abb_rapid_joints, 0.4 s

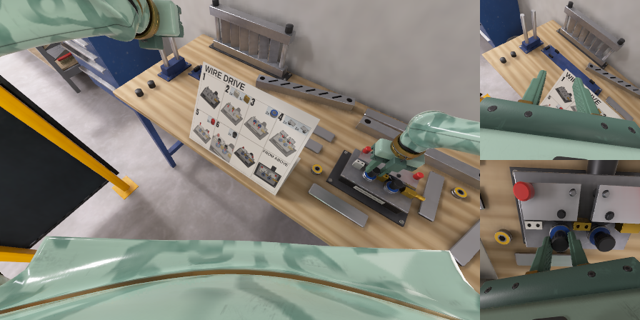R joints 76 68 -107 94 98 -68 -111, 397 -422 104, 0 0 -100, -34 -94 0, 27. L joints 94 46 -85 118 68 -94 -76, 564 180 430, 82 0 -57, 0 -100 0, 46. Torso joints 440. Base. Camera 102 2 660, 50 2 -87, 3 -100 0
T_ROB_R: MoveAbsJ [75.6,67.8,-106.5,94.3,98.3,-68.4,-110.8], vmax, fine, tool0;
T_ROB_R: g_MoveTo 27.2;
T_ROB_L: MoveAbsJ [93.8,45.6,-85.3,117.9,67.9,-93.7,-75.9], vmax, fine, tool0;
T_ROB_L: g_MoveTo 45.6;
Set_torso [439.8];
Set_base [0.0,0.0,0.0];

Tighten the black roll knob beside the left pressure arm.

T_ROB_R: MoveAbsJ [75.7,67.9,-106.6,94.7,98.2,-68.5,-108.5], vmax, fine, tool0;
T_ROB_R: g_MoveTo 0.5;
Set_base [0.0,-0.1,0.0];
